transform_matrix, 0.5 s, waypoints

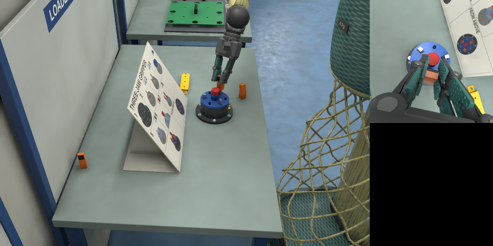R 509 -221 146, 31 35 -88, 75 -66 0, 20. Base. Camera 821 990 944, -11 -77 -63, -99 15 0
matrix: 0.588 0.747 0.311 0.509 0.658 -0.665 0.353 -0.221 0.470 -0.003 -0.883 0.146; gripper: 0.020
base: 0.000 0.000 0.000

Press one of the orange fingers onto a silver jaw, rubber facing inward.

matrix: 0.588 0.747 0.311 0.508 0.659 -0.665 0.352 -0.222 0.470 -0.002 -0.883 0.134; gripper: 0.000
